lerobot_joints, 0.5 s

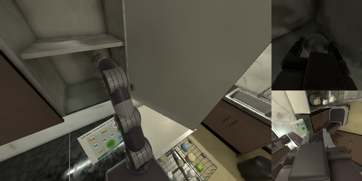R joints 59 38 11 93 -157 -79 109, 289 -403 1268, 1 70 -71, -1 -71 -70, 42. L joints 90 33 -11 78 -153 -53 131, 139 744 1491, 37 47 -80, 79 -61 1, 85. Torso joints 993. Base. Head 60 40. Camera -18 74 1878, 38 66 -64, 87 -50 0
{"right_j1.pos": 58.7, "right_j2.pos": 37.7, "right_j3.pos": 11.4, "right_j4.pos": 92.7, "right_j5.pos": -157.4, "right_j6.pos": -78.8, "right_j7.pos": 109.3, "right_grip.pos": 45, "left_j1.pos": 90.3, "left_j2.pos": 33.0, "left_j3.pos": -11.0, "left_j4.pos": 77.7, "left_j5.pos": -152.7, "left_j6.pos": -53.5, "left_j7.pos": 131.2, "left_grip.pos": 90, "t1.pos": 992.7, "forward.pos": 0.0, "left.pos": 0.0, "turn_left.pos": 0.0, "pan.pos": 60.0, "tilt.pos": 40.0}

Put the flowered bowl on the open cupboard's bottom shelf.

{"right_j1.pos": 58.7, "right_j2.pos": 37.7, "right_j3.pos": 11.4, "right_j4.pos": 92.7, "right_j5.pos": -157.4, "right_j6.pos": -78.8, "right_j7.pos": 109.3, "right_grip.pos": 45, "left_j1.pos": 90.3, "left_j2.pos": 37.3, "left_j3.pos": -11.1, "left_j4.pos": 72.6, "left_j5.pos": -153.0, "left_j6.pos": -53.9, "left_j7.pos": 131.8, "left_grip.pos": 85, "t1.pos": 992.7, "forward.pos": -0.1, "left.pos": 0.0, "turn_left.pos": 0.0, "pan.pos": 59.9, "tilt.pos": 40.0}
